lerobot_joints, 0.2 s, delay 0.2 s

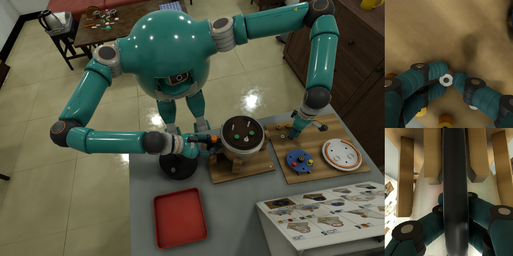R joints 101 54 -70 107 107 -34 -116, 484 99 130, 1 84 -54, -100 1 0, 0, tips 0 13 138, 12 -2 141, -12 -5 141. L joints 120 101 -111 106 -80 67 -26, 453 434 25, -1 0 -100, 61 -79 -1, 4, tips 0 12 145, 12 -9 147, -12 -10 146. Torso joints 375. Base. Camera 798 19 784, -54 1 -84, 19 97 -11
{"right_j1.pos": 101.2, "right_j2.pos": 53.8, "right_j3.pos": -70.4, "right_j4.pos": 106.8, "right_j5.pos": 106.5, "right_j6.pos": -33.8, "right_j7.pos": -115.7, "right_grip.pos": 0, "right_thumb_x.pos": 0.0, "right_thumb_y.pos": 13.5, "right_thumb_z.pos": 137.7, "right_index_x.pos": 11.5, "right_index_y.pos": -2.1, "right_index_z.pos": 140.8, "right_middle_x.pos": -11.5, "right_middle_y.pos": -5.0, "right_middle_z.pos": 141.1, "left_j1.pos": 120.5, "left_j2.pos": 100.5, "left_j3.pos": -111.0, "left_j4.pos": 106.4, "left_j5.pos": -79.7, "left_j6.pos": 66.9, "left_j7.pos": -25.9, "left_grip.pos": 3, "left_thumb_x.pos": 0.0, "left_thumb_y.pos": 11.7, "left_thumb_z.pos": 145.2, "left_index_x.pos": 11.5, "left_index_y.pos": -9.2, "left_index_z.pos": 146.6, "left_middle_x.pos": -11.5, "left_middle_y.pos": -9.6, "left_middle_z.pos": 146.3, "t1.pos": 375.2, "forward.pos": 0.0, "left.pos": 0.0, "turn_left.pos": 0.0}

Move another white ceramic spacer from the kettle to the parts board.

{"right_j1.pos": 100.9, "right_j2.pos": 54.3, "right_j3.pos": -69.9, "right_j4.pos": 106.7, "right_j5.pos": 107.3, "right_j6.pos": -34.3, "right_j7.pos": -116.6, "right_grip.pos": 0, "right_thumb_x.pos": 0.0, "right_thumb_y.pos": 30.7, "right_thumb_z.pos": 122.3, "right_index_x.pos": 11.5, "right_index_y.pos": -18.8, "right_index_z.pos": 130.9, "right_middle_x.pos": -11.5, "right_middle_y.pos": -19.4, "right_middle_z.pos": 132.2, "left_j1.pos": 120.5, "left_j2.pos": 100.4, "left_j3.pos": -111.0, "left_j4.pos": 106.4, "left_j5.pos": -79.8, "left_j6.pos": 67.0, "left_j7.pos": -25.8, "left_grip.pos": 7, "left_thumb_x.pos": 0.0, "left_thumb_y.pos": 14.9, "left_thumb_z.pos": 145.3, "left_index_x.pos": 11.5, "left_index_y.pos": -12.4, "left_index_z.pos": 146.6, "left_middle_x.pos": -11.5, "left_middle_y.pos": -12.8, "left_middle_z.pos": 146.4, "t1.pos": 375.3, "forward.pos": 0.0, "left.pos": -0.1, "turn_left.pos": 0.0}
